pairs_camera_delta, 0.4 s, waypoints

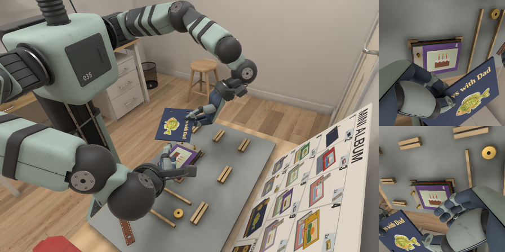R -46 67 517, 11 -64 76, 8 77 63, 30, tips 13 18 104, 17 60 105, 3 61 105, -10 61 102. L -3 -18 607, -95 27 -18, -10 -77 -63, 0, tips 13 -34 104, 18 -45 106, 4 -45 105, -10 -43 103. Base. Camera 534, -8 -77 -63

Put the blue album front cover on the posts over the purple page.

R: position x=+0 y=+0 z=+1 rotation rx=-0.1 ry=+0.0 rz=+0.0 grip=-1 thumb thumb_x=+0 thumb_y=+0 thumb_z=+0 index index_x=+0 index_y=+0 index_z=+0 middle middle_x=+0 middle_y=+0 middle_z=+0 ring ring_x=+0 ring_y=+0 ring_z=+0 | L: position x=-2 y=+2 z=-1 rotation rx=+0.3 ry=-1.0 rz=+0.9 thumb thumb_x=+1 thumb_y=-16 thumb_z=-7 index index_x=-1 index_y=+12 index_z=-5 middle middle_x=+0 middle_y=+3 middle_z=-1 ring ring_x=+0 ring_y=+2 ring_z=-1 | base forward=+0 left=+0 turn_left=+0.0
